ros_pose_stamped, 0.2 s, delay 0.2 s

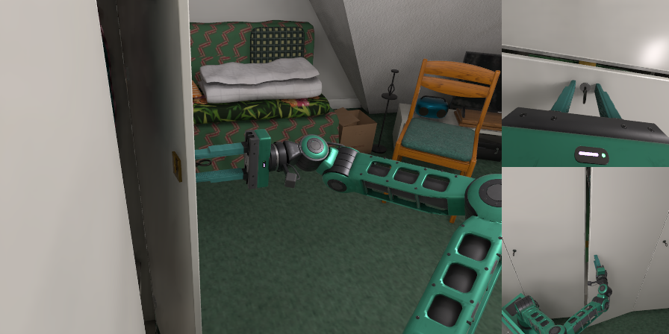R 774 -266 1163, 65 76 0, 0 0 100, 48. Camera 256 331 1643, 45 -72 -52, -84 -55 3
pose: {position: {x: 0.7740, y: -0.2658, z: 1.1627}, orientation: {x: 0.246, y: 0.664, z: 0.662, w: 0.247}}
gripper: {position: 0.0480}

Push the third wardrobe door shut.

pose: {position: {x: 0.7906, y: -0.2382, z: 1.1628}, orientation: {x: 0.252, y: 0.662, z: 0.660, w: 0.251}}
